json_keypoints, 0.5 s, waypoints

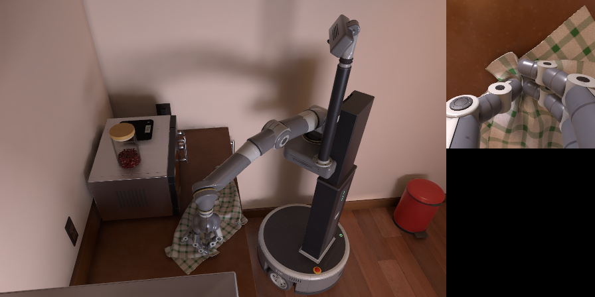R 118 790 955, -10 12 -99, 74 67 1, 0, tips 0 -10 174, 30 5 175, 0 13 178, -30 106 172. Camera -479 1373 2166, 50 -58 -64, -77 -64 -1
{"arm": {"points": [129.3, 775.3, 1074.0, 110.4, 782.8, 955.3, 125.2, 796.2, 955.5], "thumb": [0.0, -9.9, 173.9], "index": [30.3, 4.6, 175.0], "middle": [0.0, 12.8, 177.7], "ring": [-30.3, 105.9, 171.7]}}

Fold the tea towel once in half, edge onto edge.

{"arm": {"points": [129.8, 777.6, 1095.8, 111.8, 787.1, 977.2, 126.8, 800.2, 977.6], "thumb": [0.0, -3.2, 171.3], "index": [30.3, 3.2, 175.0], "middle": [0.0, 2.3, 174.5], "ring": [-30.3, 107.1, 170.6]}}
